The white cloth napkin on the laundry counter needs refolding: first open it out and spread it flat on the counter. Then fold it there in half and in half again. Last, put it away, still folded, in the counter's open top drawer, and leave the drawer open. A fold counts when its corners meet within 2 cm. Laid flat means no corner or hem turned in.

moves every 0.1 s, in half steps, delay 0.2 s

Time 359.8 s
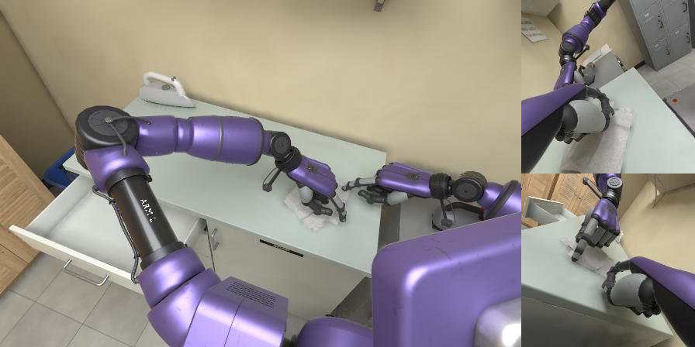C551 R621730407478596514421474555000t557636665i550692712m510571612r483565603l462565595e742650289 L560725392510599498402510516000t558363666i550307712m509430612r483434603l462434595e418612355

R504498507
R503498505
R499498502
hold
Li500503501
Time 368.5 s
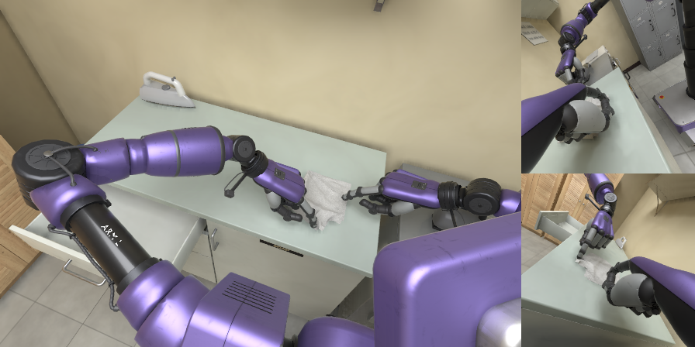C551 R615719390478597513420474554000t557637665i551692713m510571612r483565603l462565595e748636283 L532725385510600498402510517000t558363666i551308712m509430612r483434603l462434595e395620336

Re488522511 Li500501501
Li499501501
hold
hold
hold
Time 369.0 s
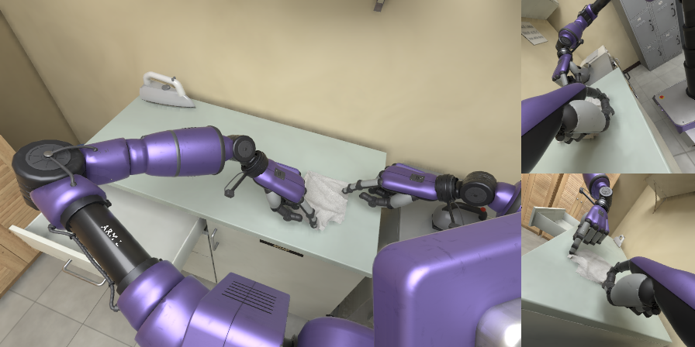C551 R617720397478597514421474555000t557637665i551692713m510571612r483565603l462565595e745639286 L532725385510600498402510517000t558363666i551308712m509430612r483434603l462434595e395620336

hold
R498496499
hold
hold
R499498498
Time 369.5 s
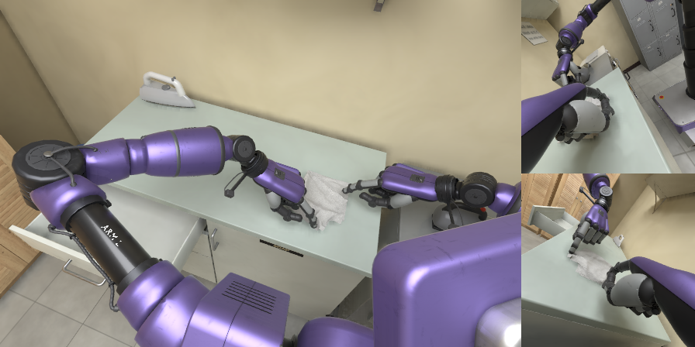C551 R617720397478596515421474555000t557637665i551692713m510571612r483565603l462565595e746638286 L532725385510600498402510517000t558363666i551307712m509430612r483434603l462434595e395620336

Li499502501
R500498500
R505502510
R512508522
R519512535
R522514540e480548519
R521514541e477546521
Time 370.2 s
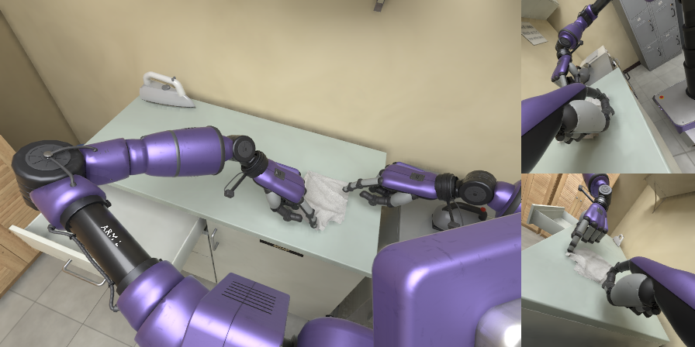C551 R618721400478597515421474555000t557637665i551692713m510571612r483565603l462565595e745640286 L532725385510600498402510517000t558363666i550308712m509430612r483434603l462434595e395620336

R519516537e478544519
R514518525
R507524512 Li500502501
R503524505
R500518500
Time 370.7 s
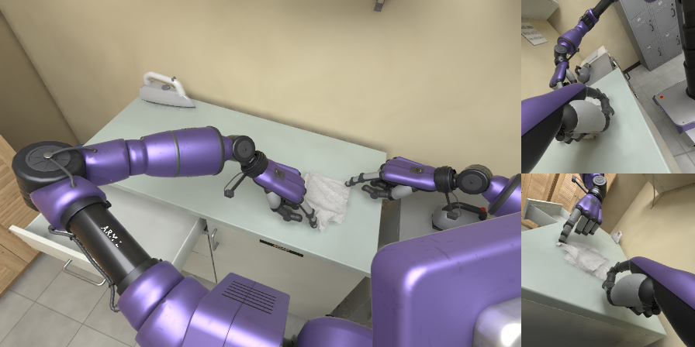C551 R624726410478597513420474555000t557637665i551692713m510571612r483565603l462565595e742648289 L532725385510599498402510517000t558363666i550308712m509430612r483434603l462434595e394621335

R501508498 L504500501
R499500498 L510500503
R499500498i499500500 L513500504i500502500
L513500506
L513500506
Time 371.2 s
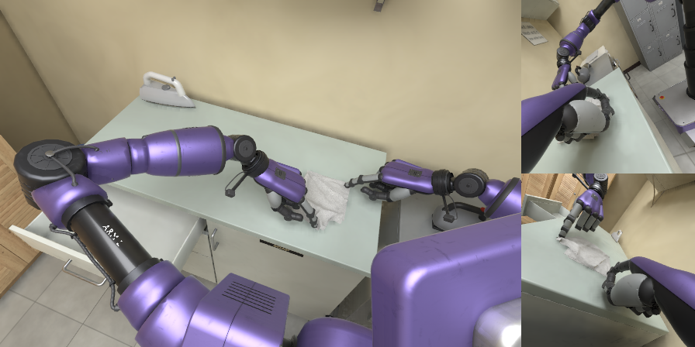C551 R624730411478596515421473555000t557636665i551692712m510571612r483565603l462565595e742651289 L534725386510599498402510517000t558363666i550308713m509430612r483434603l462434595e396620337

Ri500499500 L513500504i499501500
L513500504i499500500
L513500504
L513500504
Ri500498500 L513500504
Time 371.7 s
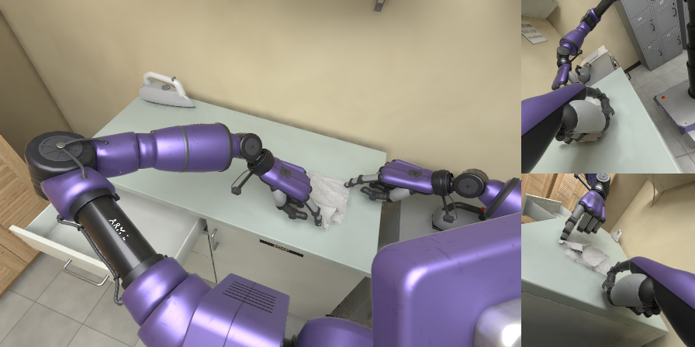C551 R624730411478596515421473555000t557636665i550693712m510571612r483565603l462565595e742651289 L538725387509600497402510517000t558363666i550309712m509430612r483434603l462434595e399618341

L513500504
L511500505i500501501
Ri500499501 L506500502
hold
L499500498
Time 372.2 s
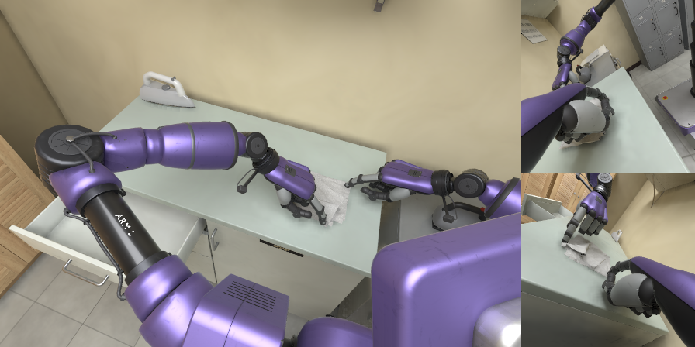C551 R624730411478596515421473555000t557636665i550692712m510571612r483565603l462565595e742650289 L541725389509600498402509517000t558363666i550307712m509430612r483434603l462434595e403616344

hold
L501500498
L505500497i499501501
L511500497
L515500498
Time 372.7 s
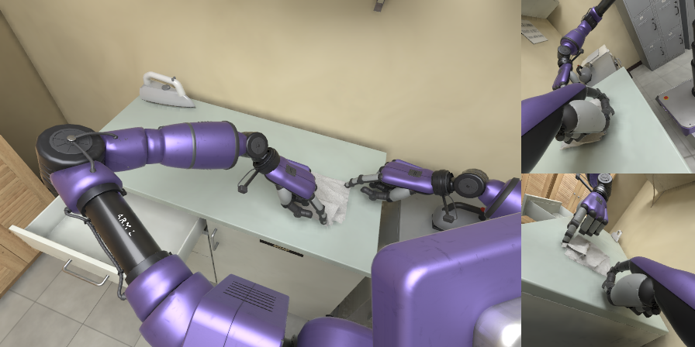C551 R624730411478596515421473555000t557636665i550692712m510571612r483565603l462565595e742651289 L542725389510600498402510517000t558363666i551308712m509430612r483434603l462434595e403616344

L517500499
Ri500500501 L515500498i500502500
L516500496
L516500496
L515500498
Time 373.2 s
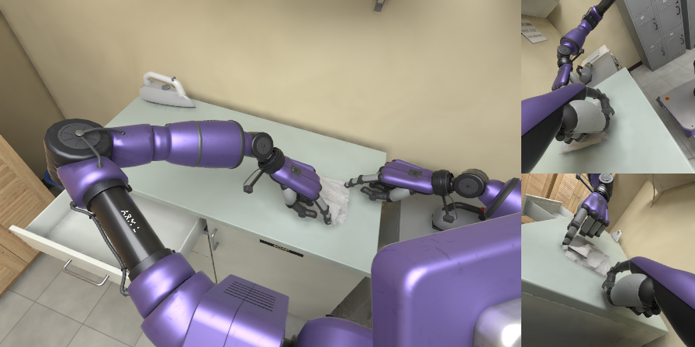C551 R624730411478596515421473555000t557636665i550693713m510571612r483565603l462565595e742651289 L546725389509600498402510517000t558363666i550308713m509430612r483434603l462434595e406614347

Ri500498500 L512498501
L510498503
L509496505
Ri499498500 L509496505
L509496505
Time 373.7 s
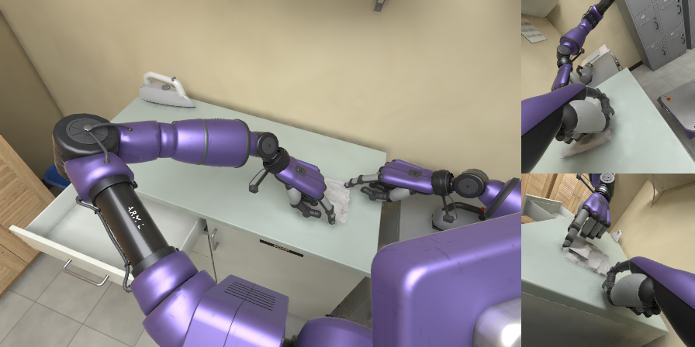C551 R624730411478596515421473555000t557636665i551693712m510571612r483565603l462565595e742651289 L550725390509600498402509517000t558363666i550308712m509430612r483434603l462434595e410613349

L507496504
Ri500499501 L507496504
L507496504i500499500
L509496507
L509496507
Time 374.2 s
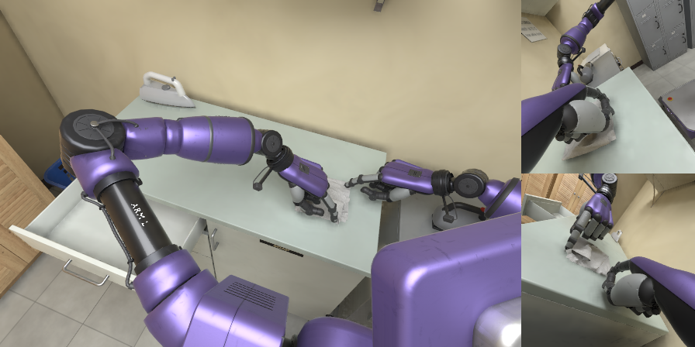C551 R624730411478596515421473555000t557636665i550692712m510571612r483565603l462565595e742651289 L553725391508600498402509517000t558363666i550309713m509430612r483434603l462434595e413612351

L507498504
L508498502
hold
L500496500
Ri501499500
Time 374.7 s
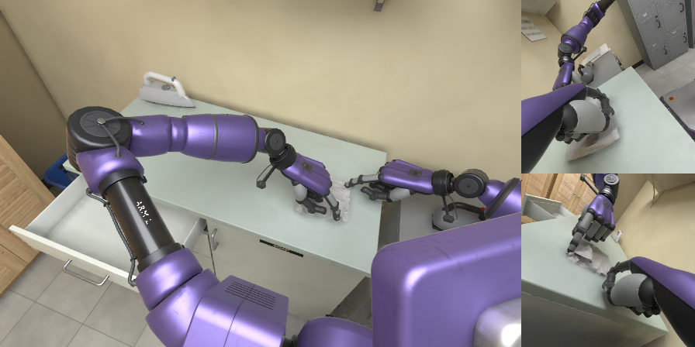C551 R624730411478596515421473555000t557636665i550692713m510571612r483565603l462565595e742651289 L555724393508600498402509517000t558363666i550308712m509430612r483434603l462434595e415611353

hold
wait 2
L501498498
L501498496
Ri500499501
hold
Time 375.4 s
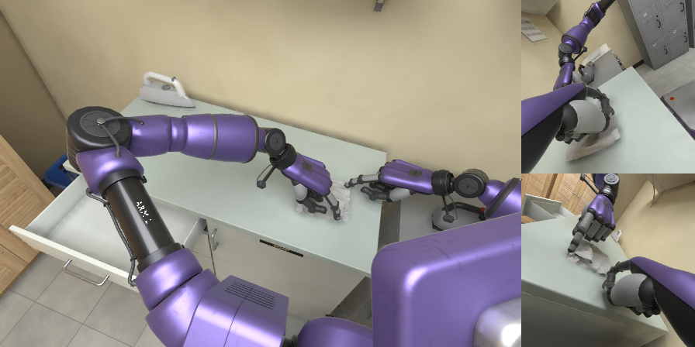C551 R624730411478596515421473555000t557636665i551692712m510571612r483565603l462565595e742651289 L555724394509600498402509517000t558363666i550308713m509430612r483434603l462434595e415611353

Ri499499501
hold
R499492498 L498500499
R499478496 L500502500
R499468489i500499500e491494508 L500504500
R494468477i500500499e498490501 L499504498
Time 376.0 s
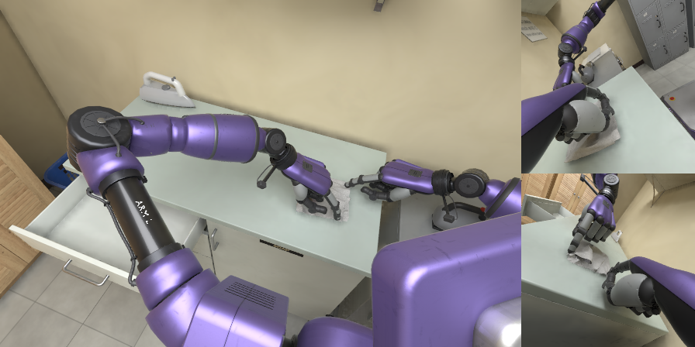C551 R624729411478596515421473555000t557636665i550692713m510571612r483565603l462565595e742651289 L555724394509600498402509517000t558363666i550308712m509430612r483434603l462434595e415611353

R489478466e500494500 L499504498
R485488458e503500497 L499504498
R484494456i500501500e503504497
R482498455e500506500
R484506462 Li500502500
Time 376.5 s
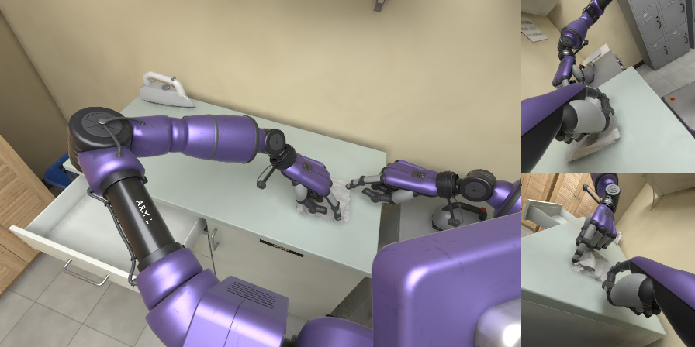C551 R622724403478596515421473555000t557636665i550692712m510571612r483565603l462565595e745643286 L555725394509600498402510517000t558363666i550307712m509430612r483434603l462434595e416612354

R488522476
R493528488
R495526490 Li500502501
R497514497
R504504509
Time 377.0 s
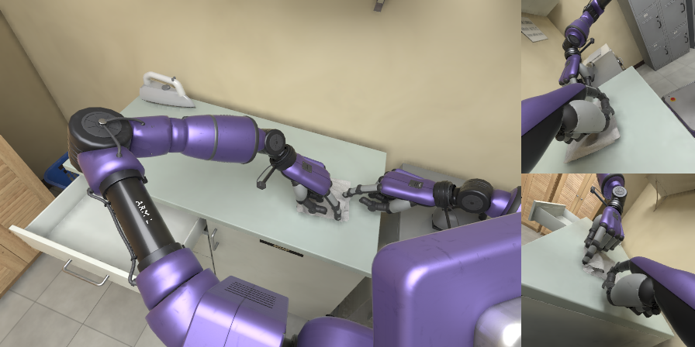C551 R619728397478596515421474555000t557636665i550692712m510571612r483565603l462565595e747642285 L556725394510600498402510517000t558363666i551307711m509430612r483434603l462434595e415612353

R510498517
R511498520e483528516 Li500503501
R509500519
R509498519
R509498519i501499500 Li500503502
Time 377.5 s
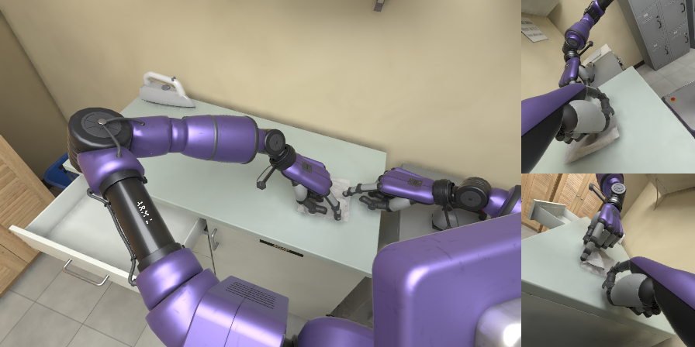C551 R621729400478597514420474555000t557636665i550693712m510571612r483565603l462565595e746645286 L556725394510600498402510517000t558363666i551307712m509430612r483434603l462434595e415612353

R510498522
R509498519
R509500519
R509498519i499500500
R511498520e481522515
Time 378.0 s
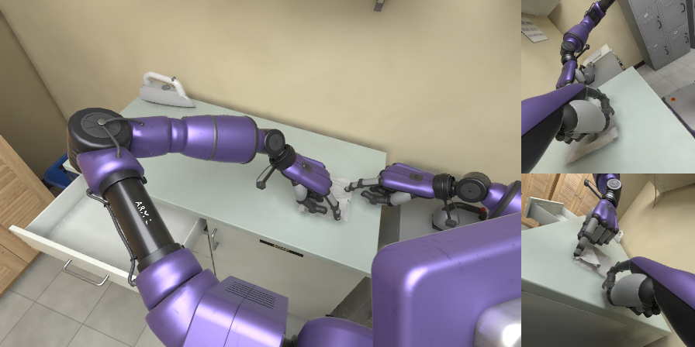C551 R624729406478597514420474555000t557636665i551692712m510571612r483565603l462565595e744648287 L556725394510599498402510517000t558363666i551308713m509430612r483434603l462434595e415612353

R511498520e478520519 Li499502500
R511498520i499500501e479524517
R506498514e482526513
Re484520512
Ri500499500
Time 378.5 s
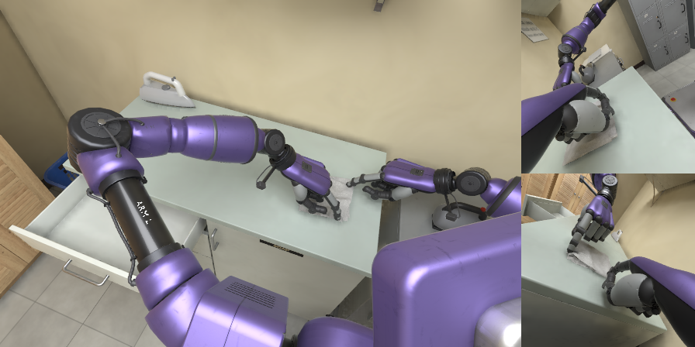C551 R627730412478597514420474555000t557636665i550693712m510571612r483565603l462565595e742651289 L556725394510599498402510517000t558363666i550308712m509430612r483434603l462434595e415612353

R499498498i500498500 Li500502501
hold
hold
L499484498
L504466501
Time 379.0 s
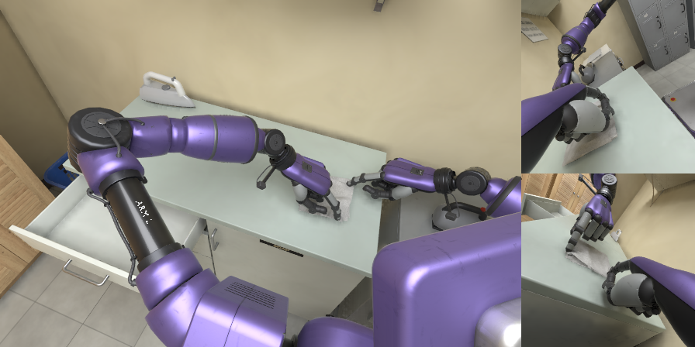C551 R627730413478596515421474555000t557636665i550692712m510571612r483565603l462565595e742651289 L556725394510599498402510517000t558363666i550308712m509430612r483434603l462434595e415612353

L522462510i501500500
L543470518i500498499
L555480524
L555484524
L549490518
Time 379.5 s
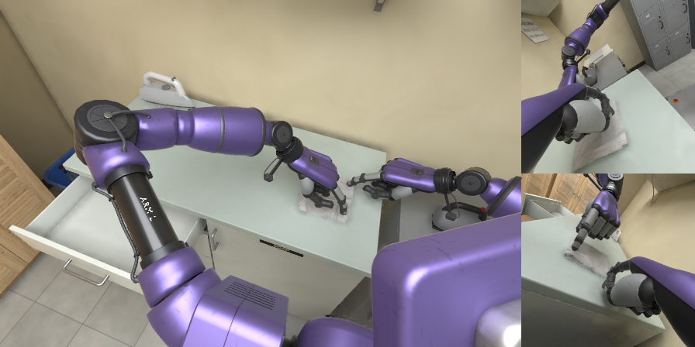C551 R627730413478596515421474555000t557636665i550692712m510571612r483565603l462565595e742651289 L562718397509600498402509517000t558363666i550308712m509430612r483434603l462434595e419608355

L540498512
L524502505
L508500500
hold
hold
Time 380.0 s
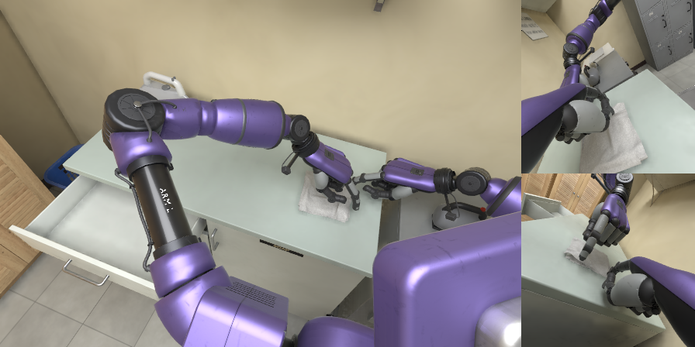C551 R627730413478596515421473555000t557636665i550692712m510571612r483565603l462565595e742651289 L572717401507600497402507517000t558363666i550308712m509430612r483434603l462434595e432605362

R499486498 L491510487
R499474496i500500501 L486522477
R493474481 L482526476
R487486467i500501500 L484524483
R489506474i500500499e495510505 L491520489
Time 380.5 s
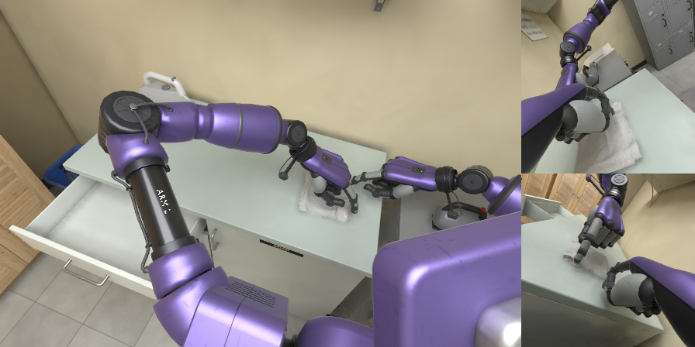C551 R627727412478596515421474555000t557637665i550692713m510571612r483565603l462565595e742650289 L570721398508600498402508517000t558363666i550308712m509430612r483434603l462434595e430606361

R495516488 L496516493e522518519
R499518498 L499512498e520510516
R499510498 L499506498
R499506496
R499502498
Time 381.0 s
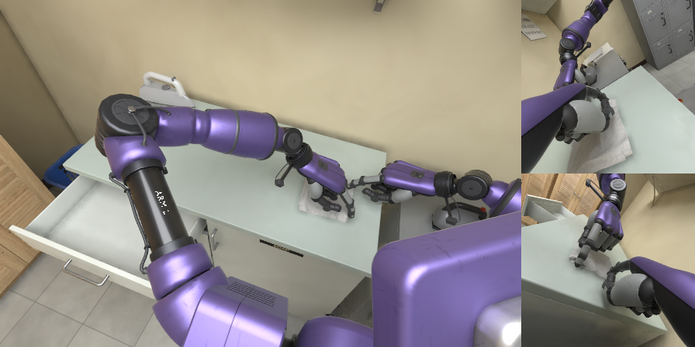C551 R625729408478596515421474555000t557636665i550692712m510571612r483565603l462565595e744648288 L569725397509600498402509517000t558363666i550307712m509430612r483434603l462434595e428608361

R501500502 Li501501501
R502498507 Li501502501
R503498511
R503498511i500499501
R504498509 Li500502501
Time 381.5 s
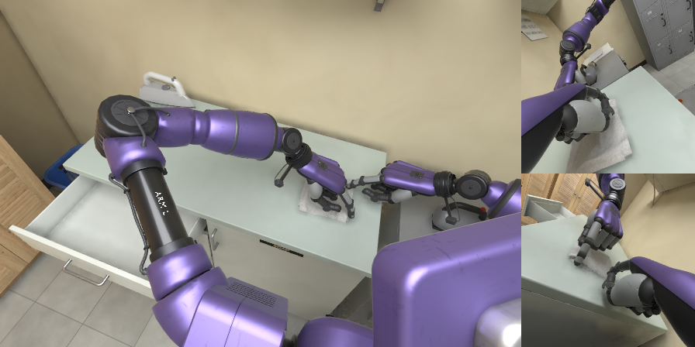C551 R625730409478596515421474555000t557636665i550693712m510571612r483565603l462565595e743649288 L569725396510600498402510516000t558363666i550307712m509430612r483434603l462434595e428609361

R504498509
R504498509
R503500511 Li500502501
R503500511 Li500503501
R504500509
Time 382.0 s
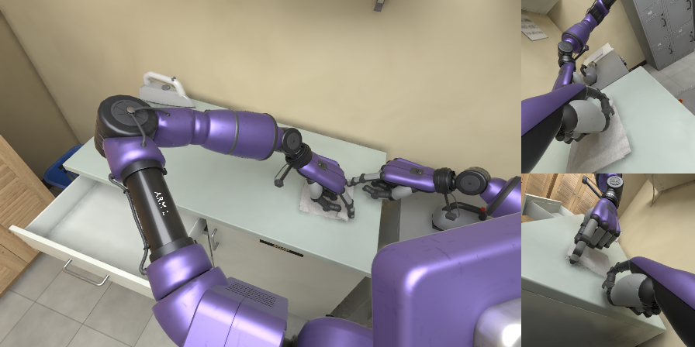C551 R626729413478596514421474555000t557636665i551692713m510571612r483565603l462565595e742651289 L569725396510600498402510516000t558363666i550307712m509430612r483434603l462434595e428609361

L499502498
R500498500
hold
Ri499498500
R501496498 L499498498
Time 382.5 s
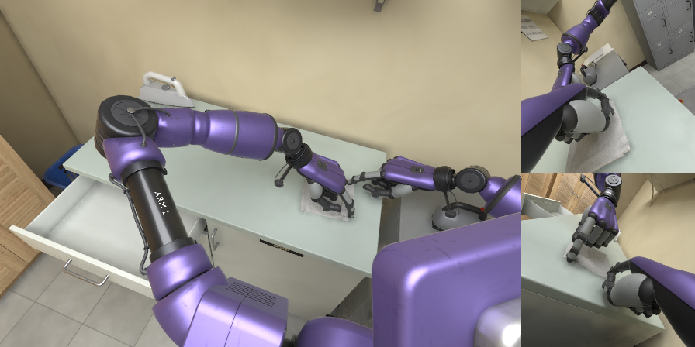C551 R627730415478596514421473555000t557636665i551693712m510571612r483565603l462565595e741653290 L569725396510599498402510516000t558363666i550308713m509430612r483434603l462434595e428609361

R505478495e489502509 L505486495
R515460490e500492500 L514470494
R529448479i500501500e511488491 L519452499i500500499
R540450468 L517444507i500498499
R545456461 L505438524
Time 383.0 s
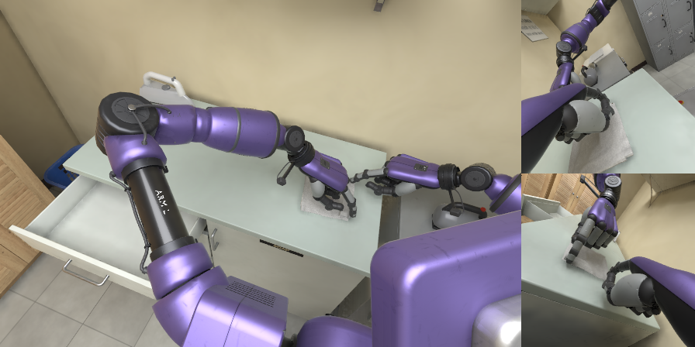C551 R629724414478596515421473555000t557637665i550691712m510571612r483565603l462565595e742649289 L571722396509600498402509517000t558363666i550310713m509430612r483434603l462434595e429607361

R544464454 L488438536
R535476452 L468446545
R524484451e519504478 L451460546
R518492451 L441470547
R516492452 L437474546
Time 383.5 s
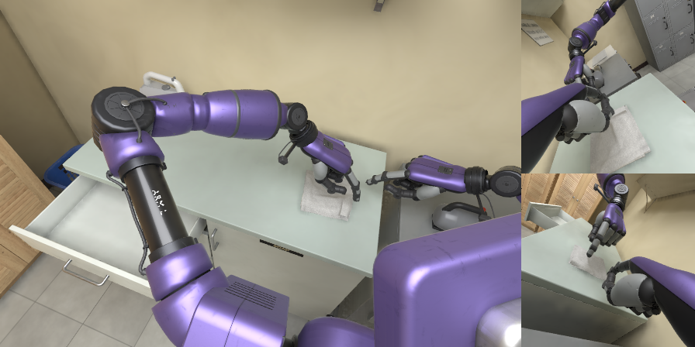C551 R640715402478596516421472555000t557637665i550692712m510571612r483565603l462565595e754644277 L568706405509600499402509517000t558363666i550308712m509430612r483434603l462434595e429602359

R518494451 L439476545
R518494453 L442476544
R516494459 L449478540
R511496468e504508495 L458482532
R506498481 L475492516
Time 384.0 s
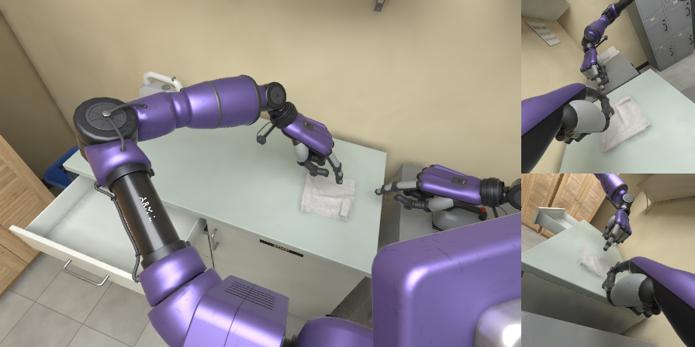C551 R645713390478596517421473555000t557636665i550692712m510571612r483565603l462565595e761642266 L553699418510599498402510517000t558363666i550308712m509430612r483434603l462434595e420607355

R502500492 L491496504
hold
hold
R481502488 L499510487
R459506476 L500522477
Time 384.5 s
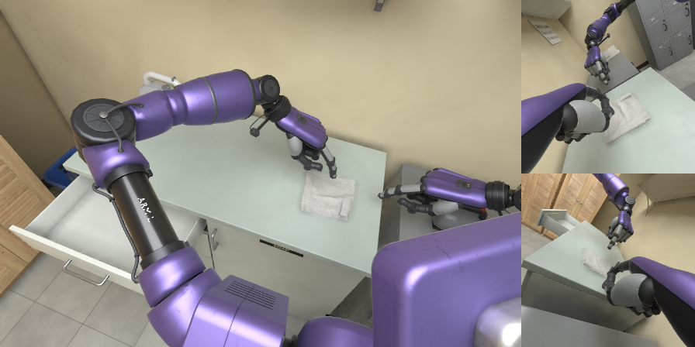C551 R646713386478596515421473555000t557636665i550692712m510571612r483565603l462565595e763641263 L549698421509600498402509517000t558363666i550308712m509430612r483434603l462434595e419607355

R443512467 L503534468
R436512463e482496528 L504536464
R433514458e479494529 L507538460e513512514
R429514457e476494533 L506538458
R429512459 L506536458
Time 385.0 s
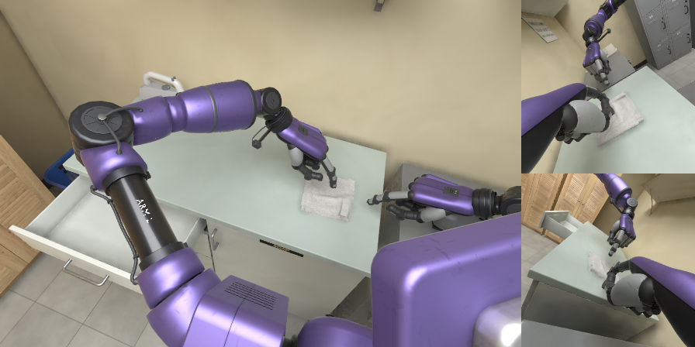C551 R634716380478597514421474556000t557637665i550692712m510571612r483565603l462565595e761638266 L550706414508600498402508516000t558363666i550308712m509430612r483434603l462434595e418608354

R431516459 L505538460
R439522466 L503540468
R450524477 L503536476
R463530490 L501532484
R473534499e480530527 L500530492
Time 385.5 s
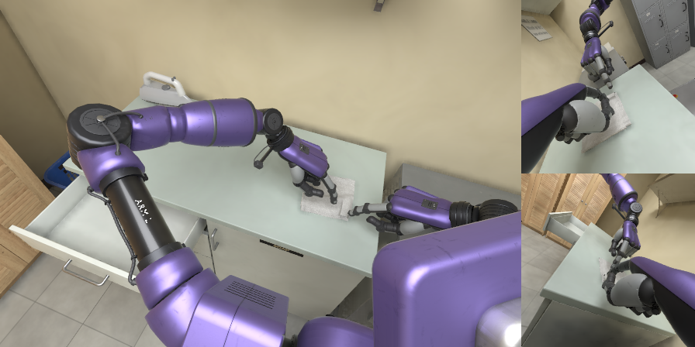C551 R616721371479597515421474556000t557636665i550692712m510571612r483565603l462565595e756634273 L552717405508600499402508516000t558363666i550308712m509430612r483434603l462434595e416610354

R480530503 L499526496
R487522502 L499518498
R492512498 L499508498
R495510495 L499506496
R497508497
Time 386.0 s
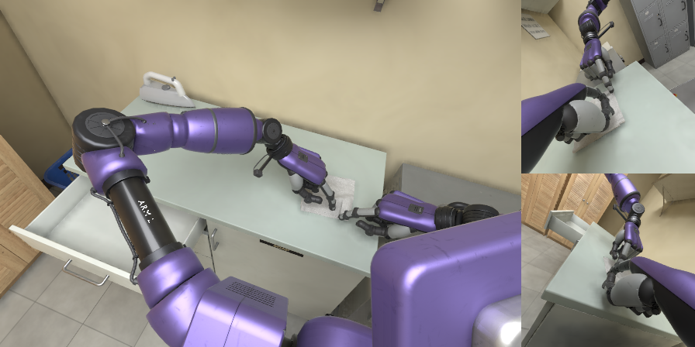C551 R611728372479597514421474555000t557636665i550692712m510571612r483565603l462565595e752638278 L552724404508600498402509517000t558363666i550308712m509430612r483434603l462434595e416613355

R497506497 L496504499
L494500500
L489500501
L489500503
L489500503
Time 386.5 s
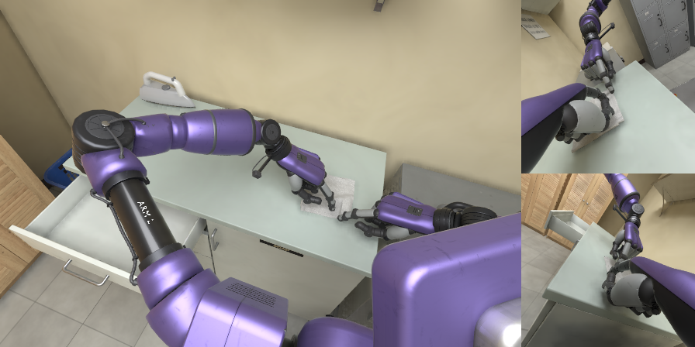C551 R610730372478596515421474555000t557636665i550692712m510571612r483565603l462565595e752640279 L552725404509600498402509517000t558363666i551307712m509430612r483434603l462434595e416614355

L489498503i499502501
L486498504
Ri501500500 L486498504i499503501
L489498503i500503501
L489500503
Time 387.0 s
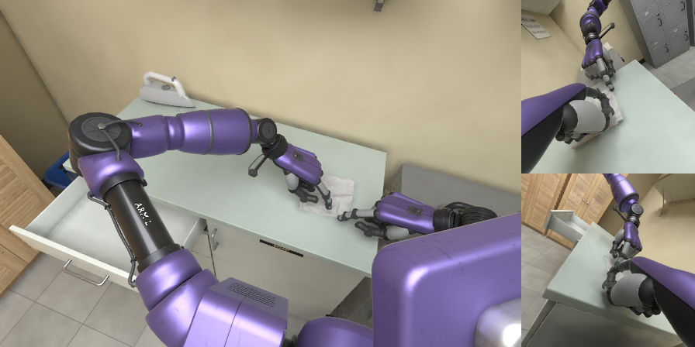C551 R610730372478596515421474555000t557636665i550692712m510571612r483565603l462565595e752640279 L549725405509600498402509517000t558363666i550307712m509430612r483434603l462434595e414615354

L489500503
Ri499500500 Li500502501
hold
hold
hold
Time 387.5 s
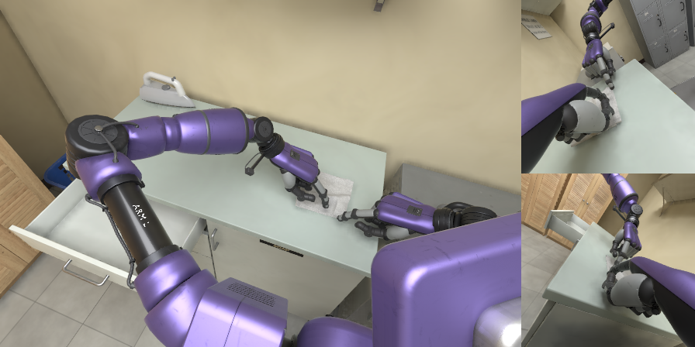C551 R610730372478596515421474555000t557637665i550692712m510571612r483565603l462565595e752640279 L546725406510600498402510517000t558363666i550307712m509430612r483434603l462434595e413616353

hold
L498500499
hold
hold
R497500495
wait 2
R500484494
R504470493
R520464495
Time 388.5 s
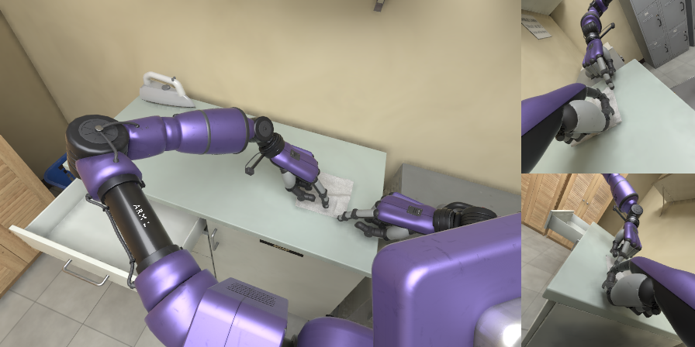C551 R610730372478596515421474555000t557636665i550693712m510571612r483565603l462565595e752640279 L546725407509600498402510517000t558363666i551308712m509430612r483434603l462434595e413616353

R536472498e510486486 Li499502501
R548480501e516492480
R547482503
R543486502
R535488502
